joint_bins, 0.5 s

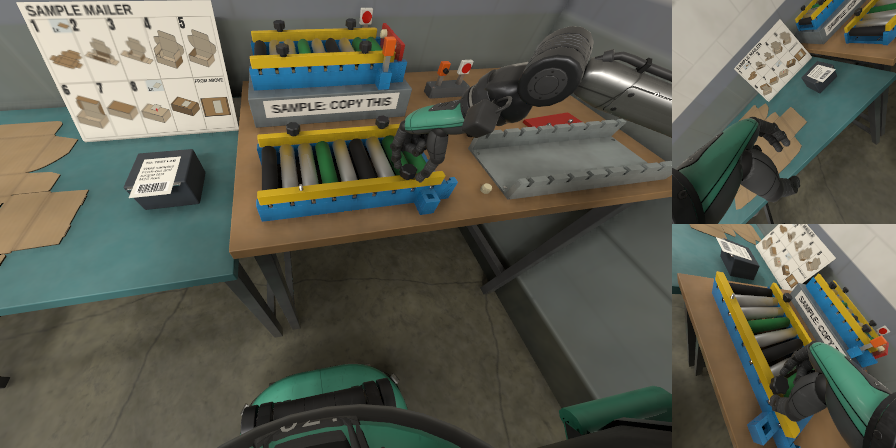R joints 81 79 -67 126 83 -60 13, 462 -215 944, 0 0 -100, 82 57 0, 19, tips 15 24 125, 17 71 126, 7 44 69, -10 42 62, -22 41 56. L joints 142 123 -86 108 97 -100 -23, 274 559 1063, 1 0 -100, -98 19 -1, 46, tips 15 -16 124, 24 -78 126, 7 -77 125, -10 -40 66, -22 -39 59. Torso joints 205. Base. Head -10 45. Camera 152 -14 1243, 57 -12 -82, -17 -98 3

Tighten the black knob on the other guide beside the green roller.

128 128 128 128 128 128 128 0 123 140 127 133 116 127 128 128 128 128 128 128 128 128 128 128 128 128 128 128 128 128 122 128 128 128 128 128 128 128 128 128 128 128 128 128 128 128 128 128 128 128 128 128
